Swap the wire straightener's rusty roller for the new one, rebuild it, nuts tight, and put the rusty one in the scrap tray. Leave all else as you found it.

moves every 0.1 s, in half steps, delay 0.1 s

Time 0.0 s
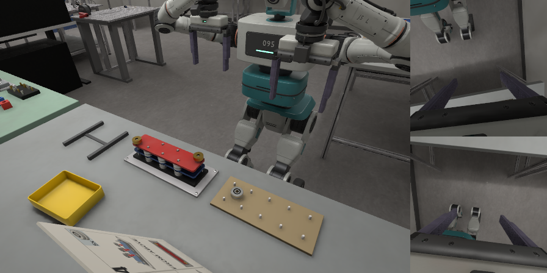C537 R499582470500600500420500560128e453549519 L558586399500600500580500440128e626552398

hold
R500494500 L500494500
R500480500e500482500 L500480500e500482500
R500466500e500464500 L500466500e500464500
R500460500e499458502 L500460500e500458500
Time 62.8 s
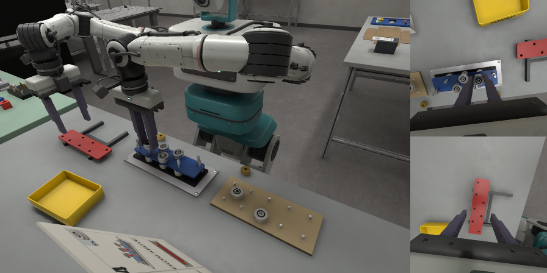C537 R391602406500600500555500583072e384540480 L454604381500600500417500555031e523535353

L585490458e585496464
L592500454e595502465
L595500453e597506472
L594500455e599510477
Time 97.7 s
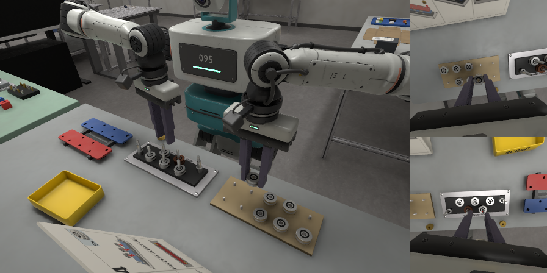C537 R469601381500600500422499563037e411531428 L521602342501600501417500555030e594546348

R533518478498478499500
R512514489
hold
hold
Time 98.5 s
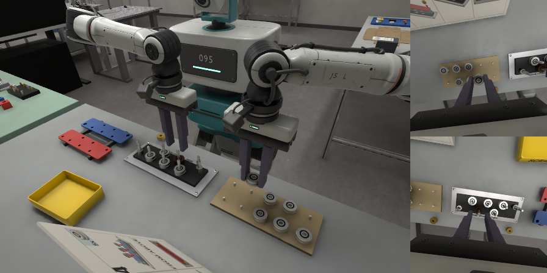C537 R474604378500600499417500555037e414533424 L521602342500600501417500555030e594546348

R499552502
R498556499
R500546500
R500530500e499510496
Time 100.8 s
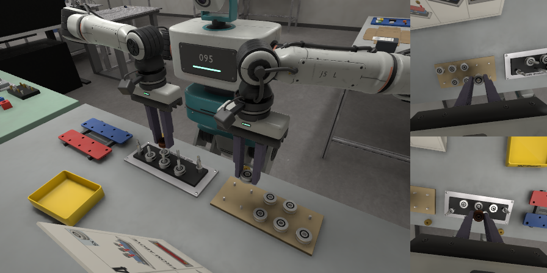C537 R462601379500600499417501555031e408533429 L516602346501600501416500555030e592545347

R396500506e452512551 L425500556e423468484
R395500503e457514549 L424500560e417472488
R396500495e466516541 L422500560e414478491
R397502485e474516531 L422498560e412480497
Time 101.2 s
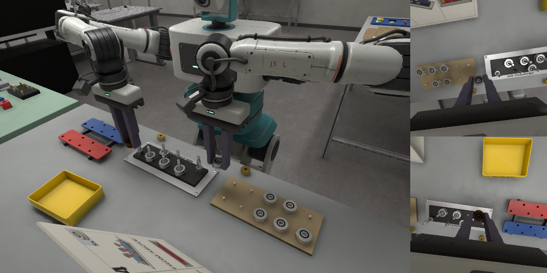C537 R436601379501600500417501555031e395537443 L497602360501600500417501555030e570538343

R401502474e486514516 L422498560e411480501
R403504462e494514500 L424500558e411482507
R410506447e505514480 L424500558e411486513
R419506435e516514465 L430502554e418490516
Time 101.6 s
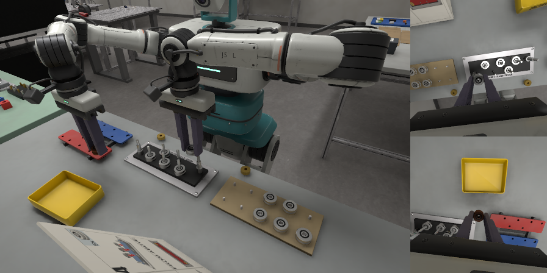C537 R417602373501600500417501555031e393540444 L483602371501600500417501555030e555535343

R428510428e528514450 L451512536e445498512
R435518426 L474520519
R457548442 L492514506
R477572464
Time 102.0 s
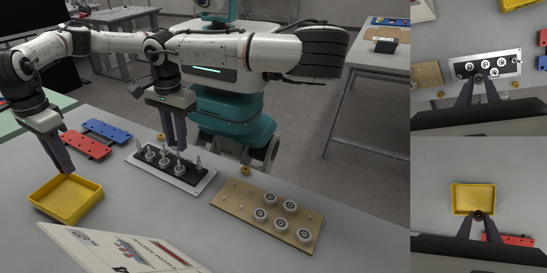C537 R402606358501600501417500555031e399544434 L474605378501600501417500555030e541534346

R491570484
R498552495 L502500501
R501534498
R502524501
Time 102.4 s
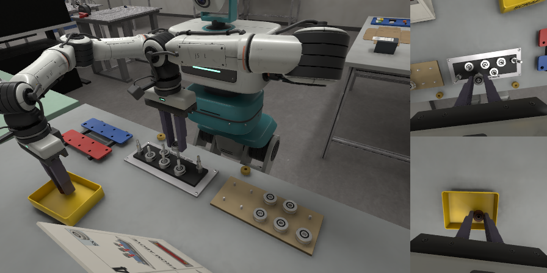C537 R400619356500600500417500555031e400551431 L474605378500600501417500555030e541534346

R502512501
hold
hold
R501500498500500500514
R501500498500500500511
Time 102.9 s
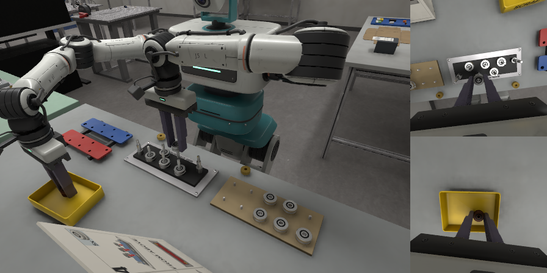C537 R400622356500600500417500555031e399552431 L474605378500600501417500555030e541534346

R500500500
hold
hold
hold
R500490500
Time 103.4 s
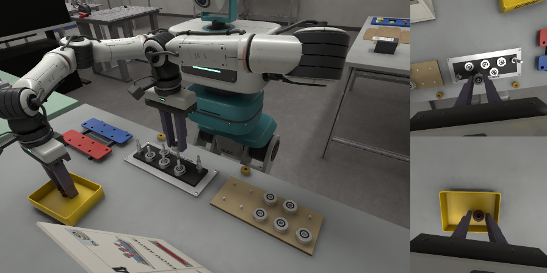C537 R400622355500600500417500555042e399552431 L474605378500600501417500555030e541534346

R500470500 L500502500
R501446504500502500530 L500506500
R502426513500508500500 L500514500
R501436539500524500500 L500522500
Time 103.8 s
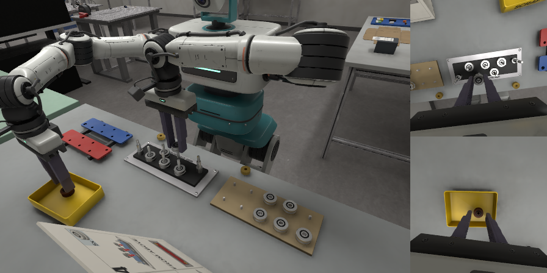C537 R400613356500600500418500557045e399549431 L474606378500600501417500555030e541535346

R503468571500546500500 L500532500
R503494594501562498500e451480587 L500540500
R504500603501568498500 L500544500
R506500604503568499500 L500536500
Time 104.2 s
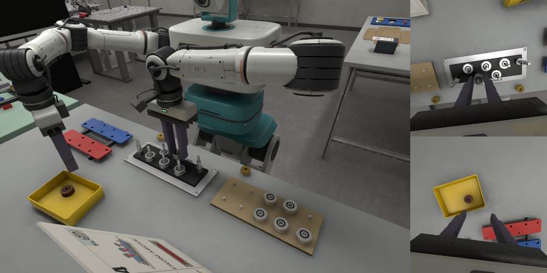C537 R401607372499600499443501582072e392543444 L474614378500600501417500555030e541538345

R505502601503566499500 L499524502
R504502603501566498500 L500512500
R504502603501568498500
R504500603503568499500
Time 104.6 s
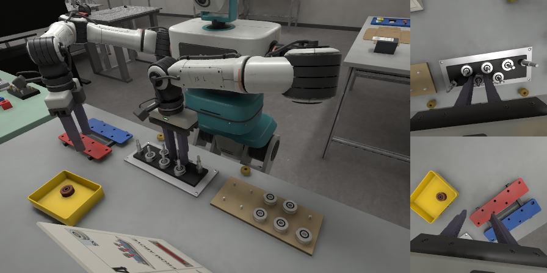C537 R402607394499600499490501599072e385543465 L474618378500600500417500555030e540541344

R505502601503568497500e493510593
R505504601503566499500e499512595
R504508597503562499500
R503518575503548499500
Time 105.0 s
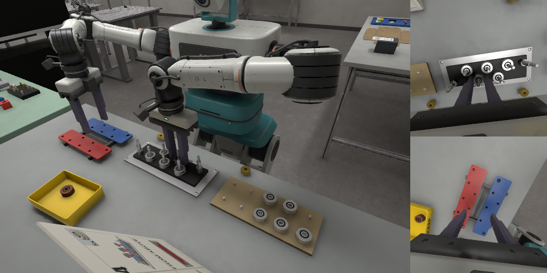C537 R403607419499600499544501590072e383547491 L474618378500600500417500555030e540541344

R503530541503528499500
R501530515503512499500
hold
hold
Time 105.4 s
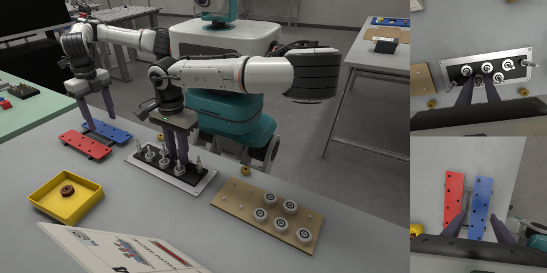C537 R403612424500600500555500583072e383550496 L474618378500600501417500555030e540541344

hold
R500516500
R500534500
R500536500 L500502500
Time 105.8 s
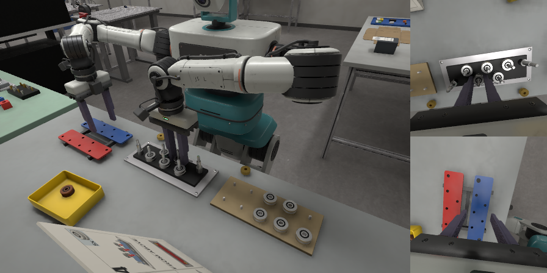C537 R403615424500600500555500583072e383550496 L474618378500600500417500555030e540541344

R500528500
R500516500
hold
hold
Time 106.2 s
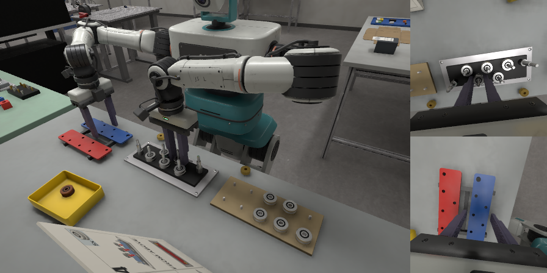C537 R403620424500600500555500583072e383552496 L474618378500600500417500555030e540541344

R500500500500500500460 L500502500500500500514
R500500500500500500460 L500502500500500500507
R500500500500500500460
hold
R500500500500500500460
R500500500500500500490
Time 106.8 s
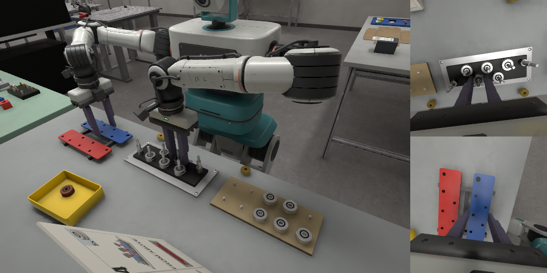C537 R403620424500600500555500583056e383552496 L474618378500600500417500555030e540541344

R500500500500500500490
R500500500500500500490
hold
hold
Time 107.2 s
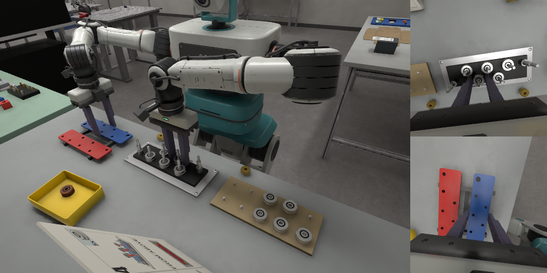C537 R403620424500600500555500583056e383552496 L474618378500600500417500555037e540541344

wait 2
R500476500 L500478500
R503450499 L501454498e508472507
R510424491 L508430494
R523412483e503458473 L517420487
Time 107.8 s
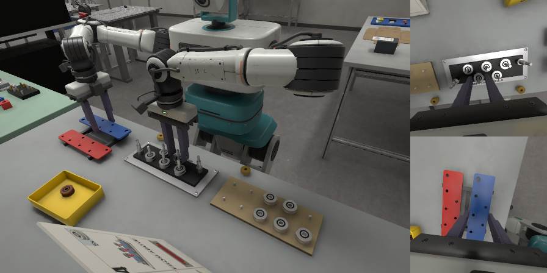C537 R404610423500600500555500583056e383549495 L474609378500600500417500555037e542536345

R549432464e503450448 L543446462
R574462447e504452423 L570482440
R588484436e508452410 L582500429
R591496434e514458405 L581502431
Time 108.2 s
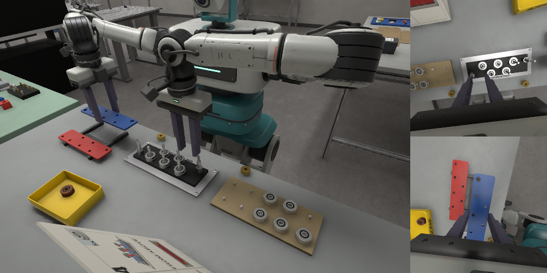C537 R415600415499600501555500583056e384541485 L485602369500600501417500555037e553535343

R588500436e523462404 L581500433
R588500436e529466404 L581500431
R589500434e536472404 L582500429
R591500434e544476405 L581502431
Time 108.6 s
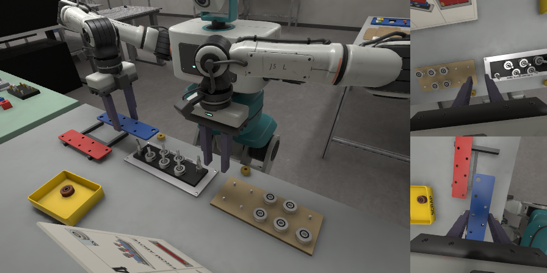C537 R435600401499600501555500583056e389532463 L503602353500600501417499555037e575540343

R591500434e551480408 L581500431
R589498434e558482414 L581500431
R588500437 L581500431
R583502440 L581500431
